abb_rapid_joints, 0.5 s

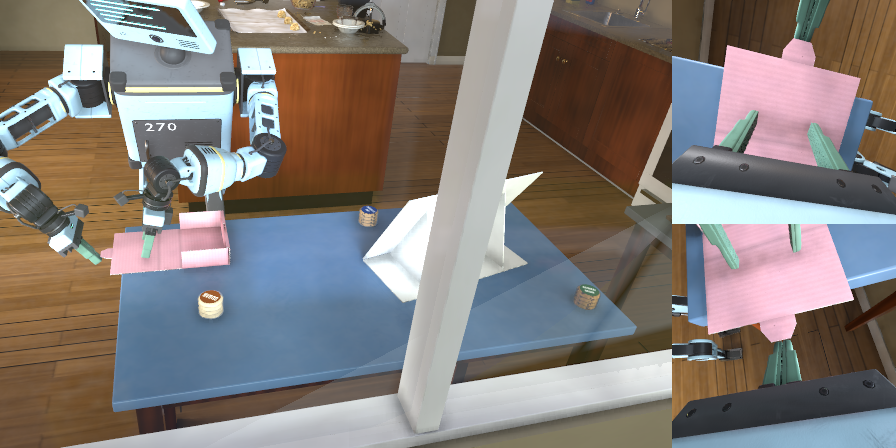R joints 95 53 -71 92 103 -67 -61, 541 -221 -11, -1 57 -82, 100 1 0, 0. L joints 106 2 -76 72 76 -83 -22, 542 -94 22, 0 -26 -97, -100 -1 0, 70. Torso joints 330. Base. Camera 1820 25 882, -81 24 -53, 24 97 8
T_ROB_R: MoveAbsJ [94.6,52.7,-71.5,91.7,103.5,-67.3,-60.5], vmax, fine, tool0;
T_ROB_R: g_MoveTo 0.0;
T_ROB_L: MoveAbsJ [105.7,1.7,-76.2,72.5,75.9,-83.2,-22.1], vmax, fine, tool0;
T_ROB_L: g_MoveTo 70.0;
Set_torso [330.5];
Set_base [0.0,0.0,0.0];

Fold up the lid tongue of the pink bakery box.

T_ROB_R: MoveAbsJ [94.6,52.8,-71.5,91.8,103.5,-67.3,-60.5], vmax, fine, tool0;
T_ROB_R: g_MoveTo 4.9;
T_ROB_L: MoveAbsJ [105.2,1.4,-76.4,72.1,75.5,-82.7,-22.2], vmax, fine, tool0;
Set_base [0.0,0.2,0.0];
